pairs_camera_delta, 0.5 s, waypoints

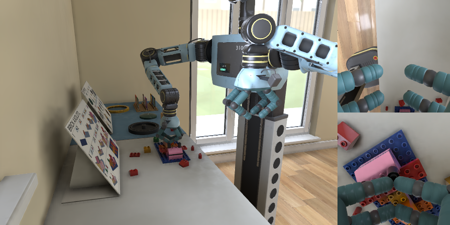R 7 141 1147, 1 96 26, -96 -6 28, 0, tips 19 -8 109, 19 8 109, -19 7 108, -19 -4 108. L 210 19 645, 1 96 26, -97 8 -24, 22, tips 19 19 109, 19 -19 109, -19 -19 109, -19 19 109. Base. Camera 511, -1 -96 -27

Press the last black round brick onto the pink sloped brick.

R: position x=+1 y=+4 z=+0 thumb thumb_x=+0 thumb_y=+6 thumb_z=-4 index index_x=+0 index_y=-10 index_z=-8 middle middle_x=+0 middle_y=-7 middle_z=-5 ring ring_x=+0 ring_y=+7 ring_z=-5 | L: grip=+1 thumb thumb_x=+0 thumb_y=+0 thumb_z=+0 index index_x=+0 index_y=+0 index_z=+0 middle middle_x=+0 middle_y=+0 middle_z=+0 ring ring_x=+0 ring_y=+0 ring_z=+0 | base forward=+0 left=+0 turn_left=+0.0
